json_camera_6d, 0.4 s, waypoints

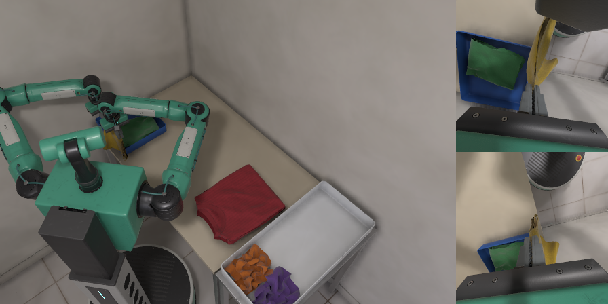R -492 -74 1709, 1 62 79, -82 46 -35, 3. L -580 -157 1774, 1 61 79, -74 54 -41, 3. Base. Camera 1543, 0 -61 -79
{"right": {"position": [-0.492, -0.074, 1.709], "rotation": [0.571, 0.643, -0.510, -0.821, 0.455, -0.345], "gripper": 0.003}, "left": {"position": [-0.580, -0.157, 1.774], "rotation": [0.673, 0.585, -0.453, -0.740, 0.536, -0.406], "gripper": 0.003}, "base": [0.000, 0.000, 0.000]}

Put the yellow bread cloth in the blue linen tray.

{"right": {"position": [-0.576, -0.105, 1.769], "rotation": [0.570, 0.644, -0.510, -0.821, 0.455, -0.344], "gripper": 0.000}, "left": {"position": [-0.666, -0.188, 1.833], "rotation": [0.680, 0.578, -0.452, -0.733, 0.542, -0.411], "gripper": 0.001}, "base": [0.000, 0.000, 0.000]}
